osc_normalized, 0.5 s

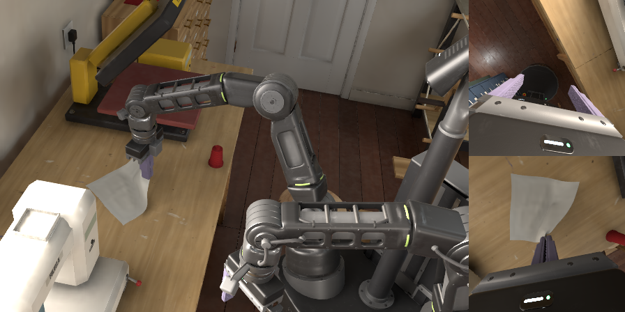R 282 -615 107, -11 -6 -99, -88 -45 12, 2. L 389 -42 223, 0 0 -100, 0 -100 0, 110. Camera 857 376 1126, -52 -58 -63, -80 59 11

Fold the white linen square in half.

[0.351, 0.205, -0.294, -0.041, 0.095, 0.005, 1.00, 0.002, -0.002, -0.001, 0.000, 0.000, 0.000, -1.00]
